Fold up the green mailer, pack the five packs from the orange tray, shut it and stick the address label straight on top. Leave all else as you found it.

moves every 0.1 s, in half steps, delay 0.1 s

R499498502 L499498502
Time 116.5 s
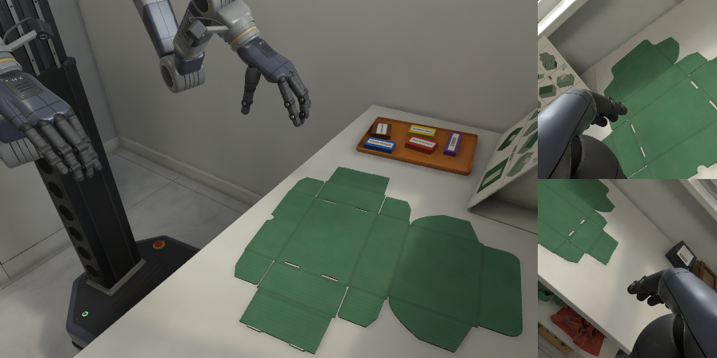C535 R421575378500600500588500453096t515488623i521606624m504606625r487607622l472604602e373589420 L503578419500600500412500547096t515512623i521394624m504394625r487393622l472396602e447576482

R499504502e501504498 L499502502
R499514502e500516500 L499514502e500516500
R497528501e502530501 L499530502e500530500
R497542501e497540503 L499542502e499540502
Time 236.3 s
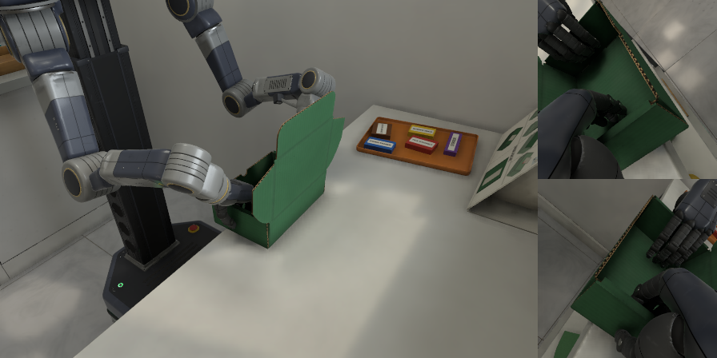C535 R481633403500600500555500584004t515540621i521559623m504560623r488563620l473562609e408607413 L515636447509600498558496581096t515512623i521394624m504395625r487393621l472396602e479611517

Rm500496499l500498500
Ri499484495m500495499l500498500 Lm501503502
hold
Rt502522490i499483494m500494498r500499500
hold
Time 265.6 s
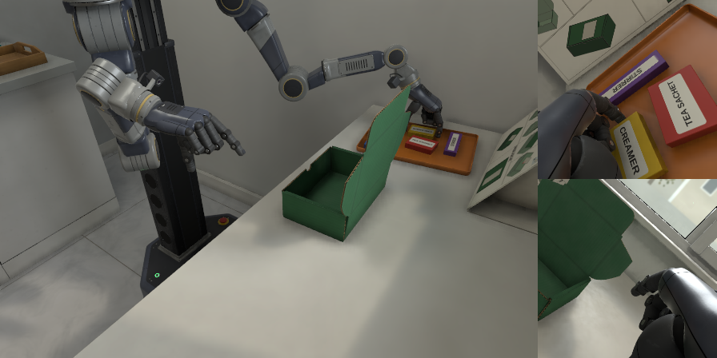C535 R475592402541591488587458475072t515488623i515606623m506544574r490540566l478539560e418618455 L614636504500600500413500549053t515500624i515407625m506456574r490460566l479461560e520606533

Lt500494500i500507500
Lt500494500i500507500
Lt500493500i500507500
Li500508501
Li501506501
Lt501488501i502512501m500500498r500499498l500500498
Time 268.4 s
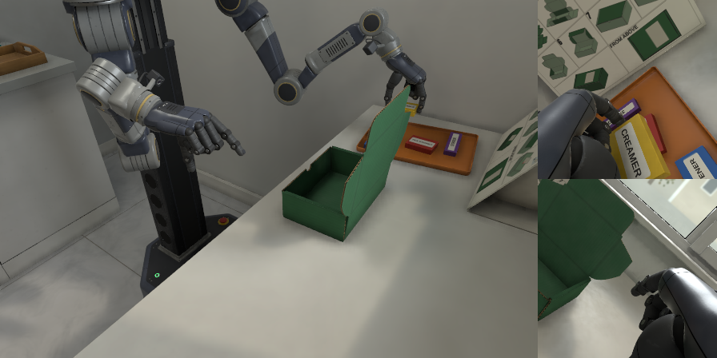C535 R475592402541591488587458475072t515488623i515606623m506544574r490540566l478539560e418618455 L588609487500600500414500552046t515495624i515414625m506455562r489458556l478458551e513609527

L411494438500504500500
L412496436499504502500
L418500432501504503500
L427500426
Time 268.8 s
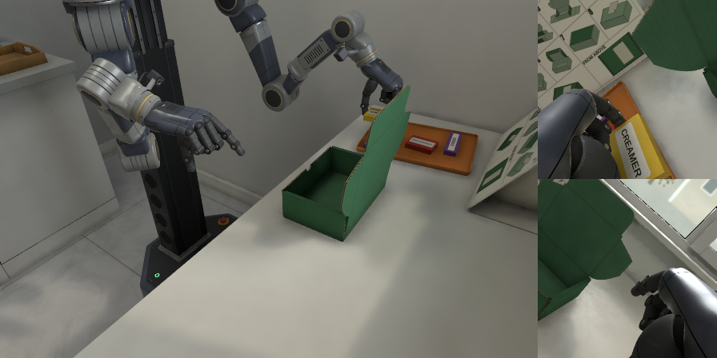C535 R475592402541591488587458475072t515488623i515606623m506544574r490540566l478539560e418618455 L569608473500600500416500554046t515495624i515414625m506455562r489458556l478458551e507611525

L432500419500504500500
L437500414
L439502409
L442502408499502502500
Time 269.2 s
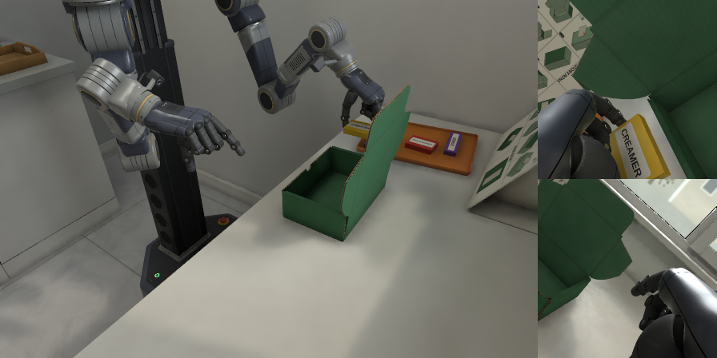C535 R475592402541591488587458475072t515488623i515606623m506544574r490540566l478539560e418618455 L555609455500600500417500556046t515495624i515414625m506455562r489458556l478458551e505610518

L443502410
L444502411498502499500
L445504409498502499500
L444508411
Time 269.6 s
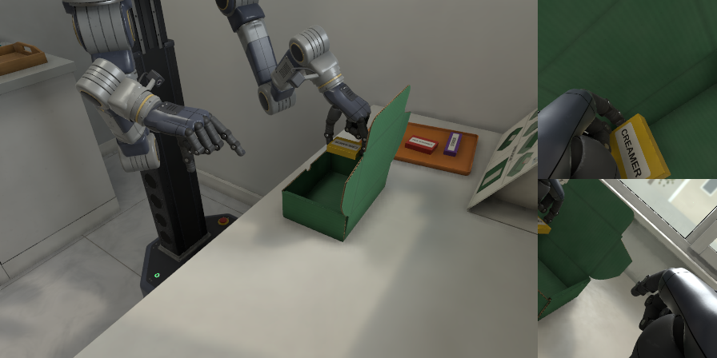C535 R475592402541591488587458475072t515488623i515606623m506544574r490540566l478539560e418618455 L542610435500600500418500557046t515495624i515414625m506455562r489458556l478458551e505606508

L448520419500502500500
L464554446
L485586474e488516519
L496596494e489524532
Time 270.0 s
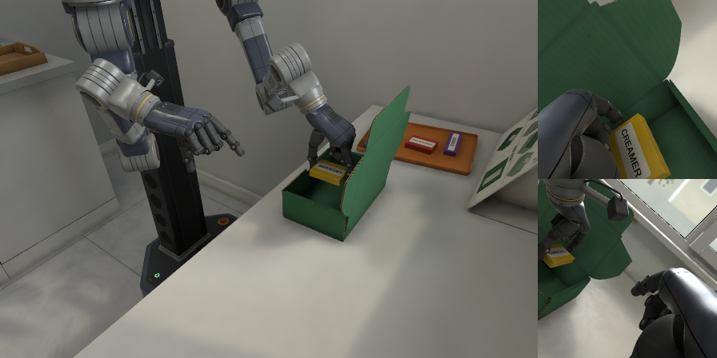C535 R475592401541591488587458475072t515488623i515606623m506544574r490540566l478539560e418618455 L533618419500600501418499558046t515495624i515414625m506455562r489458556l478458551e503604504

L500586504e489522532
L499564506
L498542504t502482499i501517499r500499499
L498520504
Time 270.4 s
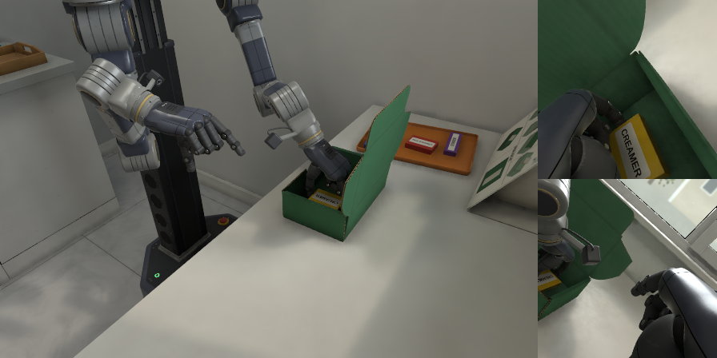C535 R475592402541591488587458475072t515488623i515606623m506544574r490540566l478539560e418618455 L533635419500600501418499558046t515495624i515414625m506455562r489458556l478458551e501608509

hold
L501500503
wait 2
Lt500490500i501509500
Lt500499500i500501500
Lt500501500i500499500
Lt500502500i500497500
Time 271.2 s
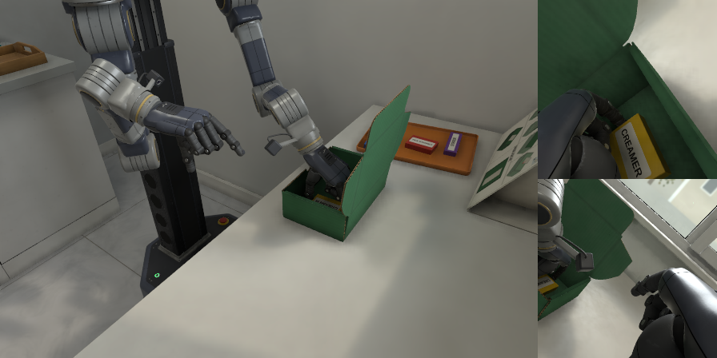C535 R475592402541591488587458475072t515488623i515606623m506544574r490540566l478539560e418618455 L533636419500600500418500558048t516497624i515412625m506455562r490457556l478458551e500608509

L499500502t500503500i500496500
Lt500505500i500493500m500501502r500501502l500501501
Li500493500m500501507r500502504l500501503
Lt499502500i500494500m500501509l501502506
Li501496500m500501507r500501506l500500504
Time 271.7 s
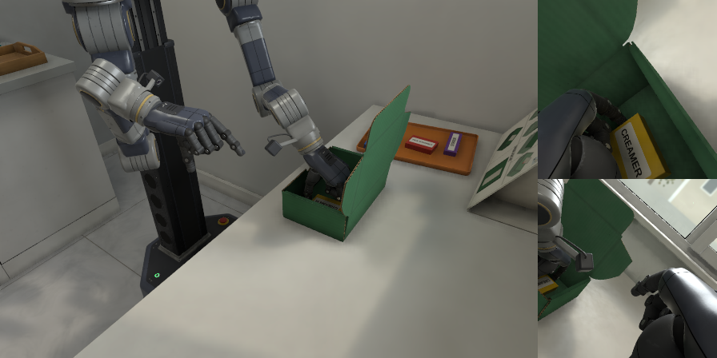C535 R475592402541591488587458475072t515488623i515606623m506544574r490540566l478539560e418618455 L533637419500600500418500558056t516502624i514405625m506456566r490459558l478459552e500608509

Lm500500505l500500502
Lt500499500i501500500m500500503r500500504l500500502
Li500502500
Li500503500r500500502
Lm500500501r500500502l501500502
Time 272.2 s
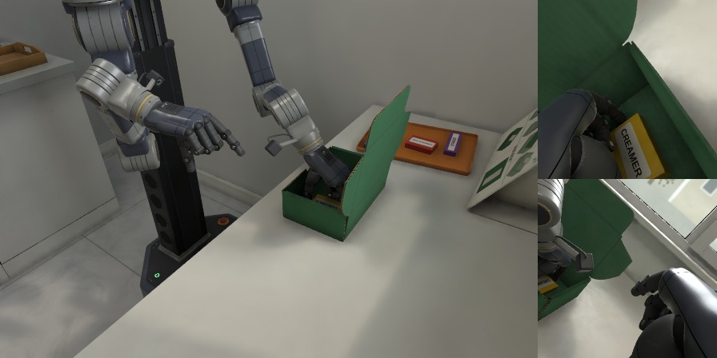C535 R475592402541591488587458475072t515488623i515606623m506544574r490540566l478539560e418618455 L533637419500600500418500558055t515501624i515405625m506457574r490459565l478460558e500608509

hold
Lr500501501
Ll500501501
hold
L498498504
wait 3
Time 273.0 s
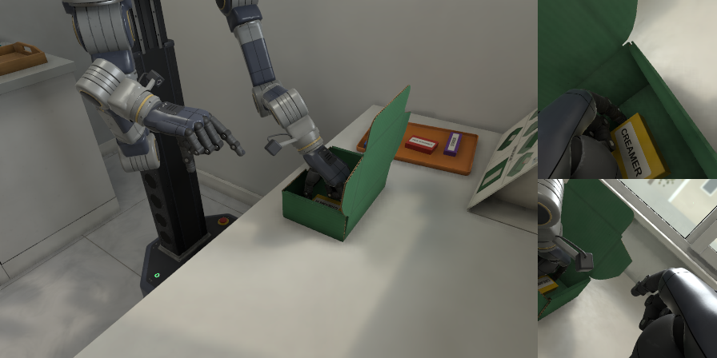C535 R475592402541591488587458475072t515488623i515606623m506544574r490540566l478539560e418618455 L533637419500600500418500558055t515501624i515405625m506457574r490460566l478461559e500608509

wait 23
L501450503t500499500i500501500
L500402504
L502386510498498499500
L510400524500496500500
